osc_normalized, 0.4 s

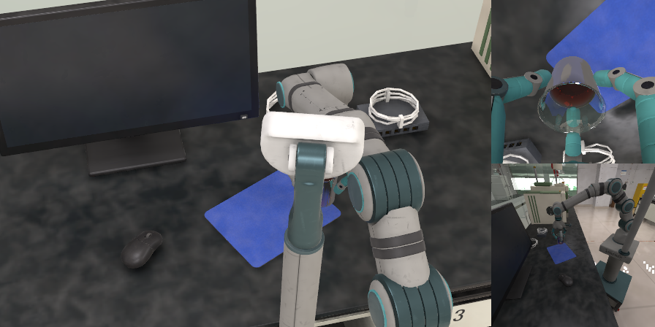R 484 419 942, 0 0 -100, 0 100 0, 63, tips 0 -43 178, 36 21 179, -33 19 178. Camera -666 -102 2312, 58 37 -73, 53 -85 0

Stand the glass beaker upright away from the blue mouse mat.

[0.401, -0.404, -0.003, 0.000, 0.000, 0.000, 0.48, 0.000, 0.000, 0.000, 0.000, 0.000, 0.000, 0.000, 0.000, 0.000]
